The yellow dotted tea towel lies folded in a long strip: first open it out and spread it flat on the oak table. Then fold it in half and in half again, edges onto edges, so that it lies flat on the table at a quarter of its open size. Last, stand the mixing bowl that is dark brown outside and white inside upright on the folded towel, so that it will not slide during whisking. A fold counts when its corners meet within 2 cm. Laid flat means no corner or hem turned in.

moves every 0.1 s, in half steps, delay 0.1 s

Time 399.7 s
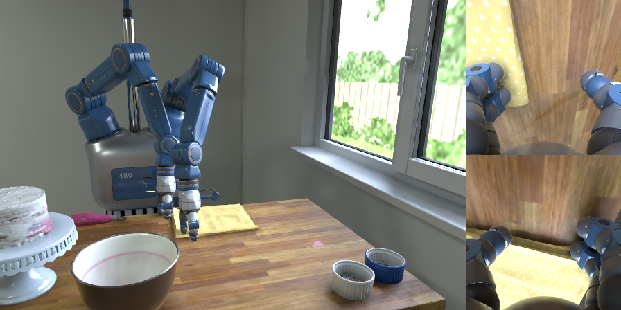C513 R444608508501597476474524594062t500457616i515541617m485541617e415484534 L469606470506597477525476406074t500549616i515453617m485453617e477496533

L500502502
L500502500
L501500496
Rm499502501 L501500494
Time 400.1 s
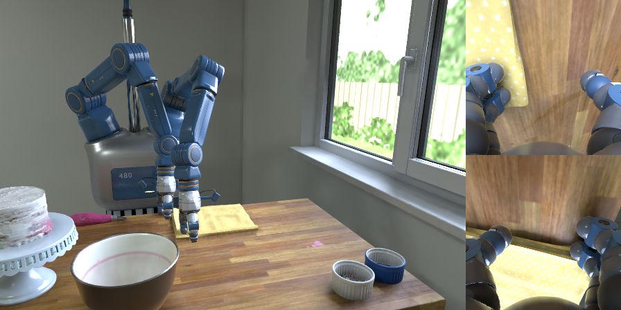C513 R444608508501597476474524594061t500457616i515541617m485541617e415484534 L469607470506597477525476406074t500549616i515453617m485453617e477496533

L502500492
L502500490
L504500491
L504500493
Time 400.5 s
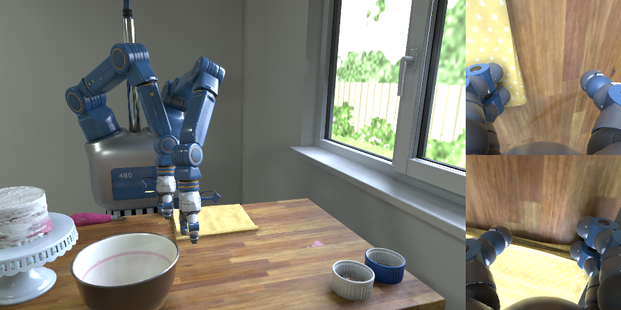C513 R444608508501597476474524594061t500457616i515541617m485541617e415484534 L470607468506597477525476406074t500549616i515452617m485452617e478497532

Rm499503501 L501500494
hold
Lm500501500
hold
R500504500
hold
Rm499503500 L501500496i500500501
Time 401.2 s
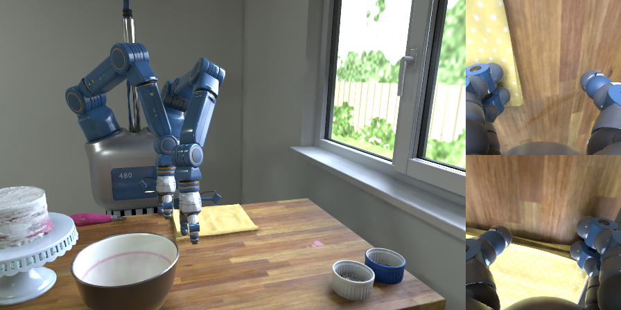C513 R444607508501597476474524594062t500457616i515541617m485541618e414484534 L470607467506597477525476406074t500549616i515452617m485452617e478498532

L501500494
Rm499504500 L501500494m500502500
L502502492
L502502490
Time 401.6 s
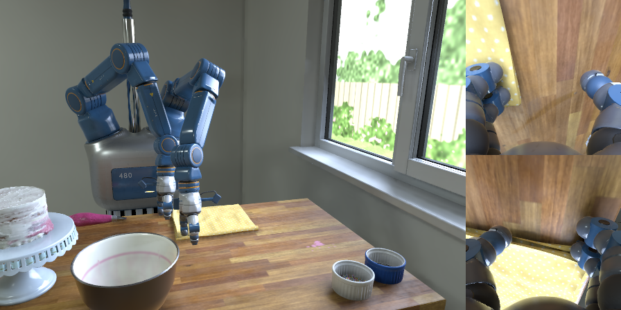C513 R444608508501597476475524594062t500457616i515541617m485541617e414484534 L470607466506597477524476406074t500549616i515452618m485452617e478499532

L502500490
Rm499504501 L502500492i500502499
L501500494
hold
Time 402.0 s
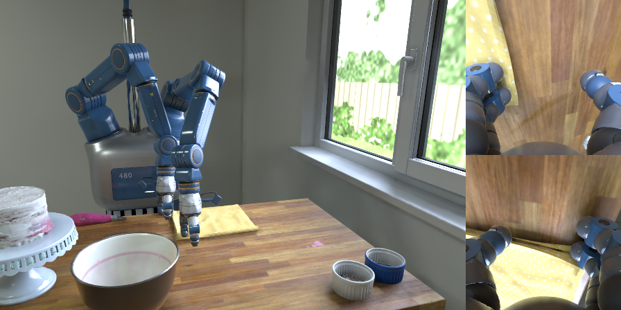C513 R444608508501597476475524594062t500457616i515541617m485541617e415484534 L470607464506597477525476406073t500549616i515452618m485453617e478500532

hold
Li500499500
L500500500m501500500
hold
R498500500 Lm500499500
R498498501
R496496501 L500498500
